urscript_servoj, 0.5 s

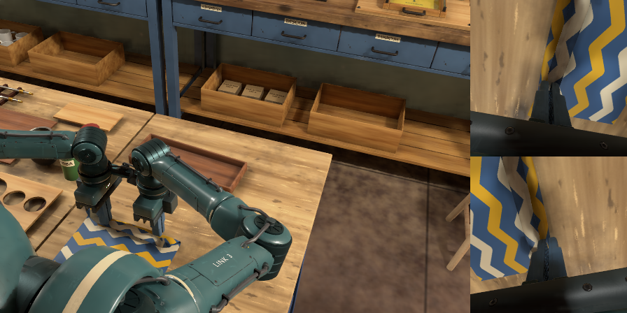R joints 66 20 -79 87 67 -91 -25, 465 -50 28, 0 0 -100, 100 0 0, 3. L joints 68 26 -84 93 70 -87 -23, 455 79 27, 0 -1 -100, -100 -1 0, 3. Torso joints 386. Base. Camera -148 -415 816, 74 23 -63, 33 -94 4
servoj([1.1456, 0.3462, -1.3867, 1.5254, 1.1723, -1.5809, -0.4328]) # right
rq_move(248) # right
servoj([1.1882, 0.4542, -1.4626, 1.6229, 1.2263, -1.5182, -0.4056]) # left
rq_move(249) # left
set_torso([0.386])
set_base([0.000, 0.000, 0.0000])

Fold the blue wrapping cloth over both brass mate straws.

servoj([1.1393, 0.3476, -1.3899, 1.5273, 1.1675, -1.5754, -0.4314]) # right
rq_move(240) # right
servoj([1.1828, 0.4537, -1.4654, 1.6253, 1.2212, -1.5141, -0.4016]) # left
rq_move(240) # left
set_base([0.000, 0.000, -0.0001])
